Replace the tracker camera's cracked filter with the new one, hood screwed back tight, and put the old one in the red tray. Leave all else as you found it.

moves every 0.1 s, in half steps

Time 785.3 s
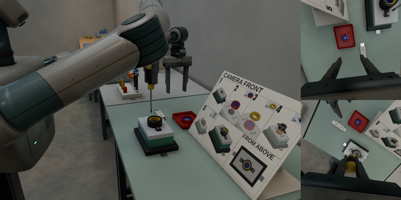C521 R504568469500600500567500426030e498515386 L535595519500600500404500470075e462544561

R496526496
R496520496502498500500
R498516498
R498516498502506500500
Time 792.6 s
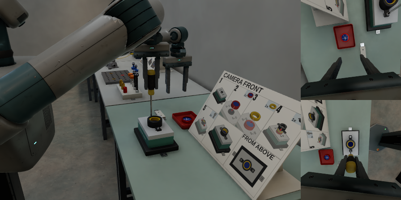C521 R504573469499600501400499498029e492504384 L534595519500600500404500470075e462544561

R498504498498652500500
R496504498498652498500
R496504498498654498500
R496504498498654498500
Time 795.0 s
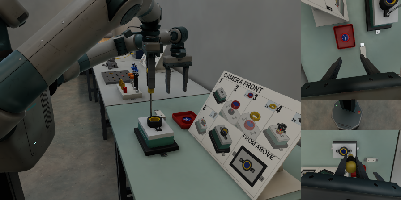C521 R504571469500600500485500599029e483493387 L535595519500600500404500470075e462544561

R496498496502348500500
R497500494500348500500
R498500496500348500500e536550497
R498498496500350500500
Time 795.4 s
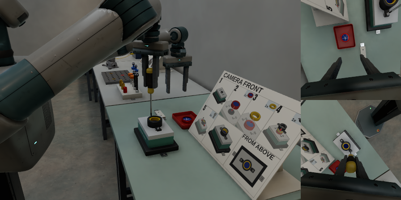C521 R503572469500600500415500552029e490502384 L535595519500600500404500470075e462544561

R498498496500350500500
R498498496500350500500
R498498496500348500500
R500498498500348500500
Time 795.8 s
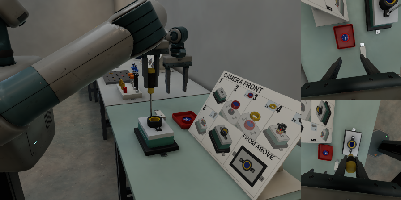C521 R504571469500600500409500458029e495509384 L535595519500600500404500470075e462544561

R500498498500348500500e519544508
R500498498500348500500
R498498498500348500500
R498498498500348500500
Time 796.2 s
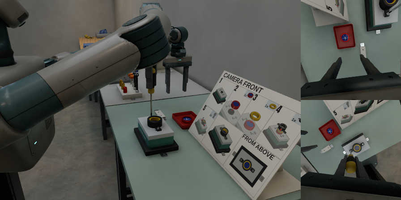C521 R504571469500600500474500403029e499516384 L535595519500600500404500470075e462544561

R498498500500350500500
R498498500500350500500
R498498500500356498500e507528511
R498502498500396498500
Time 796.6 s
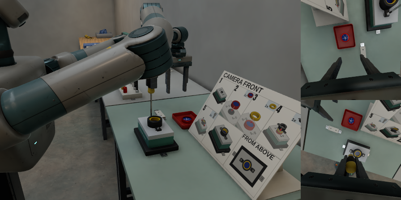C521 R504571469500600500555500416029e501522386 L535595519500600500404500470075e462544561

R498504498e498498502
R498510498500480500500e496490500
R498512498500504500500e494482497
R496510496500548500500
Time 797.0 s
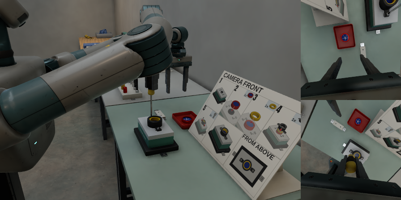C521 R504573469500600500565500424029e500521385 L535595519500600500404500470075e462544561

R496504496500596500500
R496502496500632500500
R496502498500646500500
R496504498500652500500e484466503
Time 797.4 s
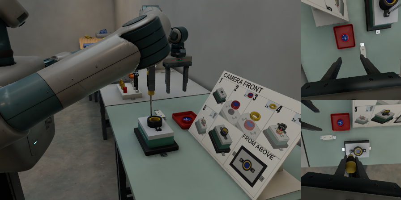C521 R504573469500600500500500400029e499516384 L535595519500600500404500470075e462544561

R496504498500652500500
R496504498500646500500
R498504498500636500500
R498504500500636500500
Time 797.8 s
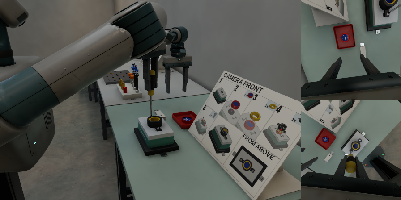C521 R504573469500600500427500432029e496510384 L534595519500600500405500470075e462544561

R498504500500642500500
R498504500500648500500
R498504498500652500500
R498504498500652500500
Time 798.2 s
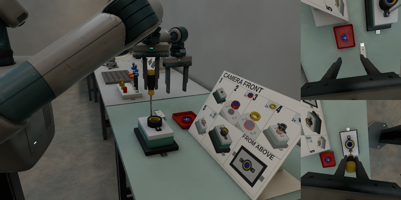C521 R504573469500600500400500509029e492504384 L534595519500600500404500470075e462544561

R498504498500654500500
R498504498500654498500
R498504498498654498500
R498504498498652498500e456456522
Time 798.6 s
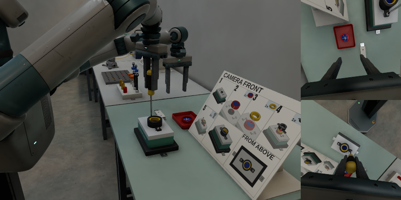C521 R504573469500600501443499582029e487497385 L534595519500600500404500470075e462544561

R498504498498652500500
R498504498498652500500
R498504498498654500500e445458533
R496504498498648500500
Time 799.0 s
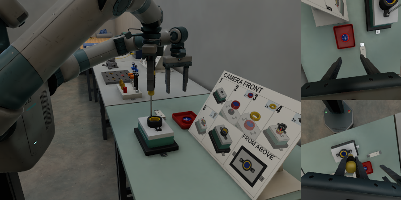C521 R504574469499600501526499597029e479489389 L535595519500600500404500470075e462544561

R496504498498640498500
R496504496498622498500e470484525
R498504496498582500500
R498504496498542500500
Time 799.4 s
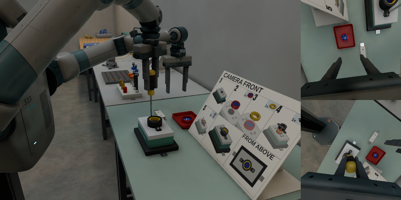C521 R504574469500600501578499563029e472484392 L534595519500600500405500470075e462544561

hold
hold
hold
R498494498
